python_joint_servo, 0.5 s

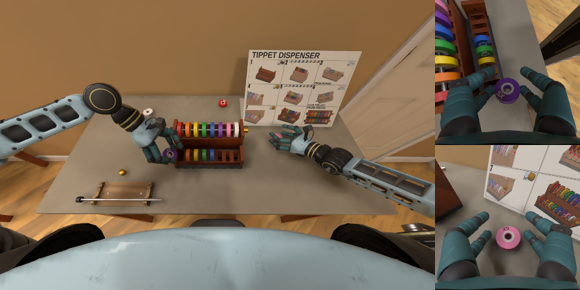R joints -6 79 -32 114 -129 -6 -78, 490 -262 37, 76 53 -37, 56 -83 -1, 58, tips 19 -37 131, 19 37 131, -19 37 131, -19 -37 132. L joints 72 71 -76 125 112 -73 36, 344 146 130, -20 -52 -83, -97 25 7, 39, tips 19 28 131, 19 -28 131, -19 -29 131, -19 28 131. Torso joints 705. Base. Head 0 58. Camera 121 0 540, 53 0 -85, 0 -100 0
right.servo_j([-0.099, 1.377, -0.551, 1.983, -2.257, -0.109, -1.369])
right.gripper.move(0.058)
right.move_thumb(0.019, -0.037, 0.131)
right.move_index(0.019, 0.037, 0.131)
right.move_middle(-0.019, 0.037, 0.131)
right.move_ring(-0.019, -0.037, 0.132)
left.servo_j([1.254, 1.241, -1.325, 2.185, 1.961, -1.280, 0.629])
left.gripper.move(0.039)
left.move_thumb(0.019, 0.028, 0.131)
left.move_index(0.019, -0.028, 0.131)
left.move_middle(-0.019, -0.029, 0.131)
left.move_ring(-0.019, 0.028, 0.131)
torso.move(0.705)
base.move(0.000, 0.000, 0.000)
head.move(0.001, 1.014)

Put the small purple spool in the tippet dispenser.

right.servo_j([-0.103, 1.381, -0.546, 1.987, -2.253, -0.110, -1.369])
right.move_middle(-0.019, 0.037, 0.132)
left.servo_j([1.460, 0.812, -1.432, 2.222, 1.604, -1.447, 1.312])
left.gripper.move(0.040)
left.move_middle(-0.019, -0.024, 0.131)
left.move_ring(-0.019, 0.023, 0.131)
torso.move(0.704)
